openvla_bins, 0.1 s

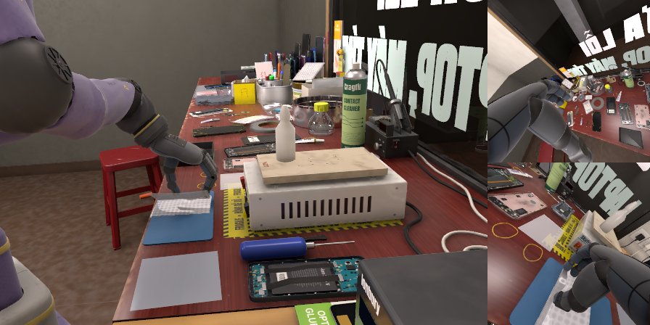R -100 48 731, 5 93 36, 100 -4 -3, 40, tips 17 13 106, 26 68 107, 7 68 107. L -218 -606 778, 5 94 33, -66 28 -69, 83, tips 17 11 104, 26 -92 107, 7 -92 107. Camera 315, -6 -94 -34

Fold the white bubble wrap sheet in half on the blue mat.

129 130 129 128 128 128 119 128 128 128 128 128 128 128 128 128 128 128 128 128 128 128 255 128 128 128 128 128 128 128 128 128
